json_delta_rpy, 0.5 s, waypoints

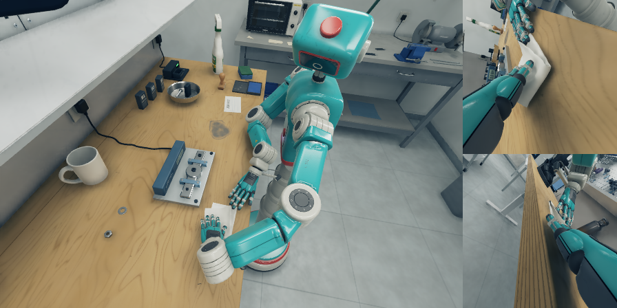R 180 255 951, 13 28 -95, 37 88 31, 20, tips 37 69 49, 18 95 64, 2 102 66, -12 96 65, -27 81 56. L 253 418 969, 19 1 -98, -12 99 -2, 21, tips 37 -69 49, 18 -96 61, 2 -102 64, -12 -97 63, -26 -81 56. Camera 201 623 1550, 7 -68 -73, -98 -17 6

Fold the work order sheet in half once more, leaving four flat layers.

{"right": {"position": {"x": 0.0, "y": -1.0, "z": -2.8}, "rotation": {"roll": -0.7, "pitch": 0.3, "yaw": 0.0}, "grip": 0.08, "thumb": {"thumb_x": -0.2, "thumb_y": 0.2, "thumb_z": 0.6}, "index": {"index_x": 1.1, "index_y": -0.3, "index_z": -0.1}, "middle": {"middle_x": 2.0, "middle_y": -13.1, "middle_z": 12.2}, "ring": {"ring_x": 0.1, "ring_y": -0.2, "ring_z": -0.8}, "little": {"little_x": -0.1, "little_y": 0.0, "little_z": 0.0}}, "left": {"position": {"x": 5.9, "y": 3.4, "z": -1.4}, "rotation": {"roll": 0.2, "pitch": 0.5, "yaw": -2.0}, "grip": 0.09, "thumb": {"thumb_x": -0.8, "thumb_y": -0.3, "thumb_z": 0.1}, "index": {"index_x": -0.7, "index_y": 4.7, "index_z": 6.9}, "middle": {"middle_x": 0.7, "middle_y": 5.5, "middle_z": 7.9}, "ring": {"ring_x": -0.1, "ring_y": -1.1, "ring_z": -0.6}, "little": {"little_x": 0.0, "little_y": 0.1, "little_z": 0.1}}}
